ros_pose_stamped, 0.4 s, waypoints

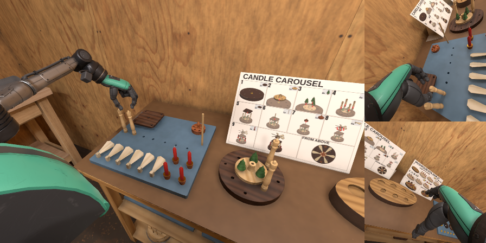R 382 -415 332, 25 0 -97, 97 0 25, 96, tips 15 -12 123, 21 106 124, 4 106 125, -13 107 122, -28 104 102. L 443 607 171, 1 0 -100, -84 54 -1, 29, tips 15 -25 124, 24 -69 125, 7 -69 126, -10 -40 66, -21 -39 59. Base. Head 36 32. Camera 108 53 509, 64 50 -58, 59 -80 -5
right_pose: {position: {x: 0.3819, y: -0.4150, z: 0.3322}, orientation: {x: 0.700, y: 0.702, z: 0.089, w: 0.092}}
right_gripper: {position: 0.0960}
right_thumb: {thumb_x: 0.0150, thumb_y: -0.0120, thumb_z: 0.1231}
right_index: {index_x: 0.0211, index_y: 0.1056, index_z: 0.1242}
right_middle: {middle_x: 0.0040, middle_y: 0.1062, middle_z: 0.1253}
right_ring: {ring_x: -0.0125, ring_y: 0.1067, ring_z: 0.1216}
right_little: {little_x: -0.0281, little_y: 0.1044, little_z: 0.1022}
left_pose: {position: {x: 0.4430, y: 0.6070, z: 0.1706}, orientation: {x: -0.480, y: 0.877, z: -0.002, w: 0.004}}
left_gripper: {position: 0.0288}
left_thumb: {thumb_x: 0.0148, thumb_y: -0.0249, thumb_z: 0.1243}
left_index: {index_x: 0.0240, index_y: -0.0685, index_z: 0.1250}
left_middle: {middle_x: 0.0065, middle_y: -0.0689, middle_z: 0.1256}
left_ring: {ring_x: -0.0097, ring_y: -0.0403, ring_z: 0.0657}
left_little: {little_x: -0.0213, little_y: -0.0388, little_z: 0.0593}
base: {forward: 0.0000, left: 0.0000, turn_left: 0.000}
head: {pan: 0.636, tilt: 0.557}

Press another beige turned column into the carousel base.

right_pose: {position: {x: 0.3818, y: -0.4147, z: 0.3326}, orientation: {x: 0.702, y: 0.702, z: 0.088, w: 0.088}}
left_pose: {position: {x: 0.4438, y: 0.6070, z: 0.1431}, orientation: {x: -0.480, y: 0.877, z: 0.001, w: 0.003}}
left_gripper: {position: 0.0287}
left_thumb: {thumb_x: 0.0148, thumb_y: -0.0245, thumb_z: 0.1242}
left_middle: {middle_x: 0.0065, middle_y: -0.0685, middle_z: 0.1256}
left_ring: {ring_x: -0.0097, ring_y: -0.0404, ring_z: 0.0656}
left_little: {little_x: -0.0209, little_y: -0.0389, little_z: 0.0585}
base: {forward: 0.0002, left: 0.0001, turn_left: 0.000}
